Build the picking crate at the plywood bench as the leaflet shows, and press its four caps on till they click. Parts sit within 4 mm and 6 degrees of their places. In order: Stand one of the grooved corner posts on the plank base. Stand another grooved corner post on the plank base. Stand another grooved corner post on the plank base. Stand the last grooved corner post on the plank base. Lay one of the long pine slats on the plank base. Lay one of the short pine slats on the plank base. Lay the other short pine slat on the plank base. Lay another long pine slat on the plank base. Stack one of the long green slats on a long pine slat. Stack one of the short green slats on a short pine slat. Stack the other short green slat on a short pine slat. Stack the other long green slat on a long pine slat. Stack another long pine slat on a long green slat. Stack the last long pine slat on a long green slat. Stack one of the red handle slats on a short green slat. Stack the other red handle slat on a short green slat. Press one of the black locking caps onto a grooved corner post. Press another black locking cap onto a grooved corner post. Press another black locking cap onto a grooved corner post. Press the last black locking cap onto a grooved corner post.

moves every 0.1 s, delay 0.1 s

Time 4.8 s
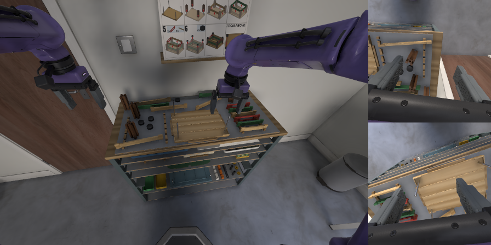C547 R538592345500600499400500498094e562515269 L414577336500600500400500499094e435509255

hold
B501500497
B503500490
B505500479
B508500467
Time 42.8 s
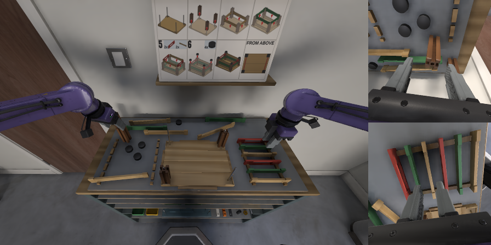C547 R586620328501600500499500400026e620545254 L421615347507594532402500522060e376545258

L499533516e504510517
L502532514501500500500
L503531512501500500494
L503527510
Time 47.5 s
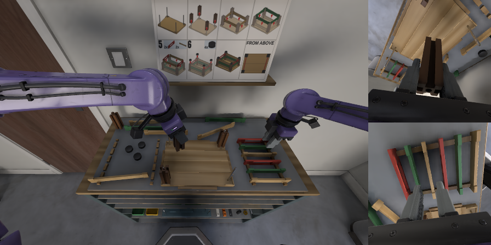C547 R586620328501600500499500400026e620545254 L503593313532594512466499594035e407528275

L565501479500519499500e548502524
L563501479500518499500
L561502480499517499500
L559502480500516499500
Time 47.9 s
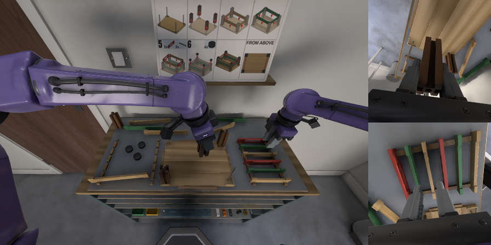C547 R586620328501600500499500400026e620545254 L521593307533594506484500599035e423528282

L556503479500515499500
L551503480500512499500e543508510
L544505482500509499500
L534508485500507499500
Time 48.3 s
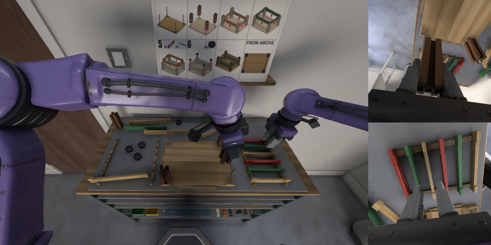C547 R586620328501600500499500400026e619545254 L538594301533594501498500600035e438530285

L525511489500505499500
L516511493
L509510496
hold
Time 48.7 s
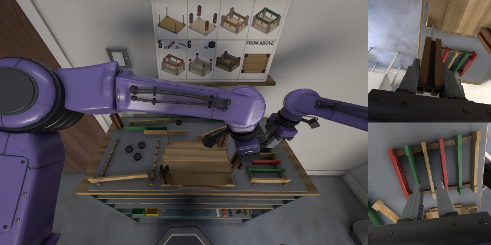C547 R586620328501600500499500400026e619545254 L545598298534594499503500600035e444532286

hold
hold
hold
L499501500
L499502500499499500500
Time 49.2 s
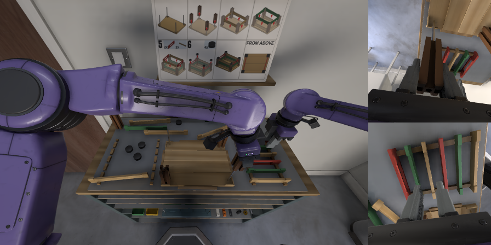C547 R586620328500600500499500400026e620545254 L545599298534594499503500600035e445532286

L499503501
L499503501
L499504501
L499505500
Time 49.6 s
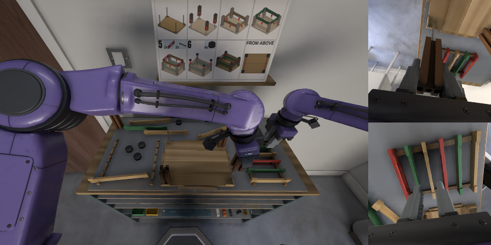C547 R586620328500600500499500400026e620545254 L545600298534594499502501600035e445533287

L499505500
L500505500
L499506500
L499506500
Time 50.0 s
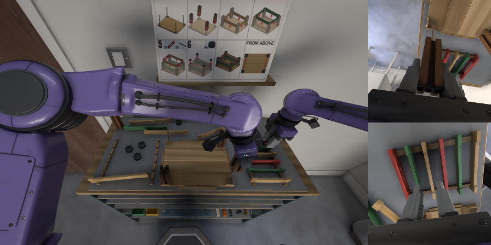C547 R586620328500600500499500400026e620545254 L545602298534594499502501600035e445533287

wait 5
L499500500
L498500500
hold
hold
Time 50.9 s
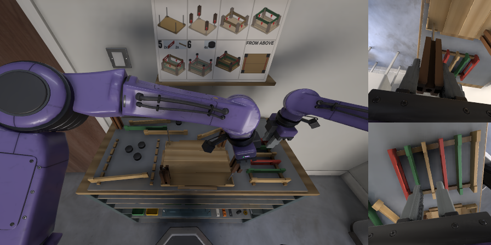C547 R586620328500600500499500400026e619545254 L545603298535594499502501600035e444534287

L499502500
L498505500
L498510500
L498514500
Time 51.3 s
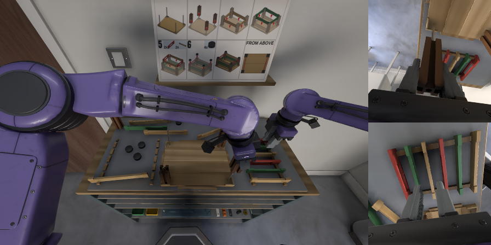C547 R586620328500600500499500400026e619545254 L545605298535594499502501600035e444534288

L498520500e504507504
L499525499e505509505
L498529500501500501500e506510505
L498531500
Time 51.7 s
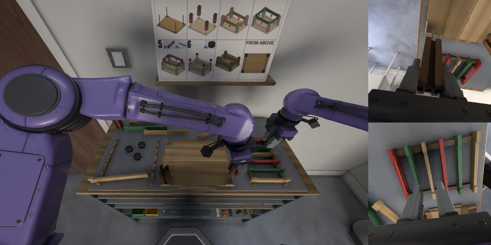C547 R586620328500600500499500400026e619545253 L545612298535594499502500600035e445536289

L498532500
L498531500
L498529500500500501500
L499526500
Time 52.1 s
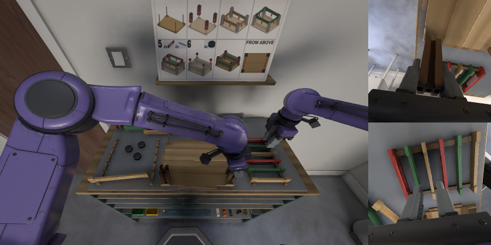C547 R586620328500600500499500400026e619545254 L545621298535594499502500600035e448539290

L499521499
L499516499
L499512499
L499509499
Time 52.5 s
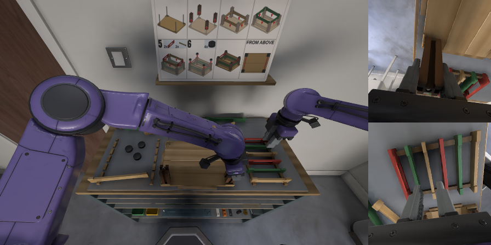C547 R586620328500600500499500400026e619545253 L545627298534594499502500600035e450541291

L499507500
L499505500
L499504500
hold
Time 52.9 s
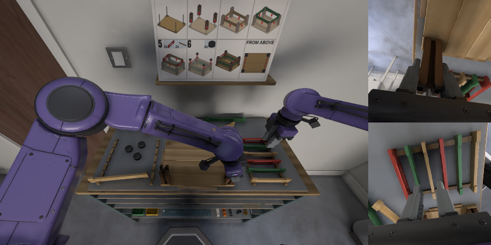C547 R586620328500600500499500400026e619545253 L545629298534594499502500600035e451541291

hold
L499501500500500500521
hold
L500500500
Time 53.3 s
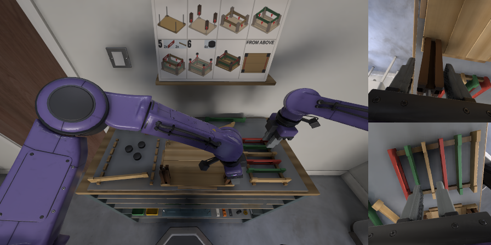C547 R586620328500600500499500400026e620545253 L545630298534594499502500600056e451542291

hold
L500499500
L499496500
L497492500
L494485500e490495500
L491477500e486492499
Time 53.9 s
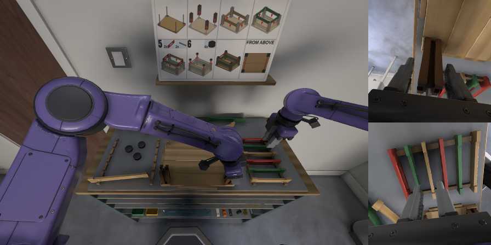C547 R586620328500600500499500400026e619545253 L544628298534594499502500600056e449541291

L489469500e482488496
L487464499e480485494
L486465499e480486493
L488468499e482488494
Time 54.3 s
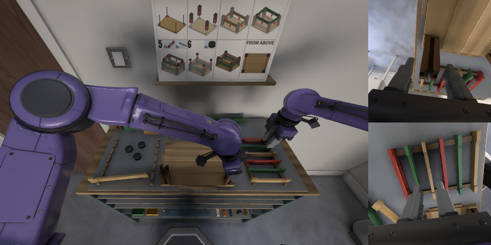C547 R586620328500600500499500400026e620545253 L541618298534594500502500600056e443536289

L490477499e487492495
L494483500e491495497
L496491500
hold
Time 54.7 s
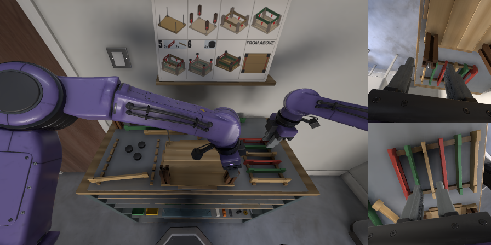C547 R586620328500600500499500400026e620545254 L538610298534594500502500600056e439534288

hold
hold
L498500501500499500500
L495500502500498500500
L490499505500497500500
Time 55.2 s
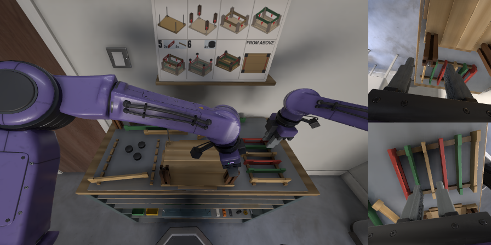C547 R586620328500600500499500400026e620545254 L537610298534594500501500600056e438534288

L484498507500495501500
L477497511500493501500
L471497513500491501500
L465497516500489501500
